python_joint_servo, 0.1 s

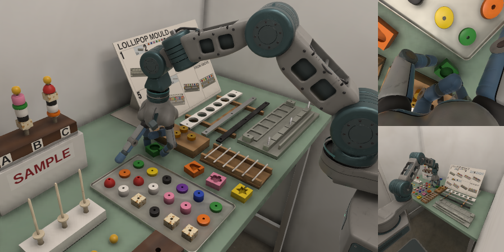R joints -18 2 45 76 0 59 24, 675 182 877, 0 0 -100, 99 -14 0, 55, tips 0 -24 155, 129 0 133, 0 51 166, 23 0 98. Torso joints 586. Base. Camera 125 749 1434, 52 -67 -52, -77 -63 4
arm.servo_j([-0.309, 0.031, 0.790, 1.328, -0.005, 1.022, 0.425])
arm.gripper.move(0.055)
arm.move_thumb(0.000, -0.024, 0.155)
arm.move_index(0.129, 0.000, 0.133)
arm.move_middle(0.000, 0.051, 0.166)
arm.move_ring(0.023, 0.000, 0.098)
torso.move(0.586)
base.move(0.000, 0.000, 0.000)

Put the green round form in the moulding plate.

arm.gripper.move(0.067)
arm.move_thumb(0.000, -0.037, 0.157)
arm.move_middle(0.000, 0.050, 0.166)
arm.move_ring(0.023, 0.000, 0.099)
